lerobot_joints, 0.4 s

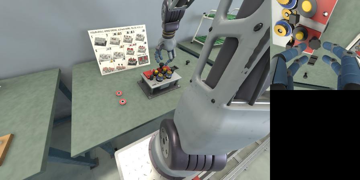R joints 25 8 117 -8 48 -43, 720 -223 141, 7 -15 -99, 92 39 0, 37, tips 18 -27 146, 18 26 147, -18 26 147, -18 -25 146. Torso joints 292. Base. Head -24 48. Camera 316 158 443, 61 -27 -74, -41 -91 0
{"j1.pos": 25.4, "j2.pos": 7.7, "j3.pos": 116.7, "j4.pos": -8.4, "j5.pos": 48.4, "j6.pos": -43.2, "grip.pos": 29, "thumb_x.pos": 17.9, "thumb_y.pos": -26.6, "thumb_z.pos": 146.4, "index_x.pos": 18.4, "index_y.pos": 26.0, "index_z.pos": 147.0, "middle_x.pos": -18.4, "middle_y.pos": 25.7, "middle_z.pos": 146.5, "ring_x.pos": -18.4, "ring_y.pos": -25.4, "ring_z.pos": 146.5, "t1.pos": 292.4, "forward.pos": 0.0, "left.pos": 0.0, "turn_left.pos": 0.0, "pan.pos": -24.1, "tilt.pos": 47.9}

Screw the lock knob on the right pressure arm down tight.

{"j1.pos": 28.0, "j2.pos": 6.9, "j3.pos": 117.7, "j4.pos": 2.2, "j5.pos": 45.6, "j6.pos": -101.3, "grip.pos": 29, "thumb_x.pos": 17.9, "thumb_y.pos": -27.1, "thumb_z.pos": 146.7, "index_x.pos": 18.4, "index_y.pos": 26.1, "index_z.pos": 146.9, "middle_x.pos": -18.4, "middle_y.pos": 25.4, "middle_z.pos": 146.7, "ring_x.pos": -18.4, "ring_y.pos": -25.7, "ring_z.pos": 146.5, "t1.pos": 292.4, "forward.pos": 0.0, "left.pos": 0.0, "turn_left.pos": 0.0, "pan.pos": -24.2, "tilt.pos": 47.9}
